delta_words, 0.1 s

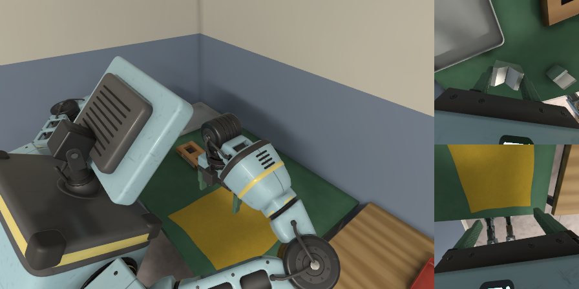R 17 529 491, 0 100 0, 73 0 -69, 110. L -283 675 1023, 3 100 -2, 8 -3 -100, 55. Base. Camera 749, 1 59 81, 100 -2 0

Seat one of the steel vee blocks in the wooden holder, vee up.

R right 0 L right 45 up 4 near 18 tipnear 1 ccw 9 tipright 2 close 10
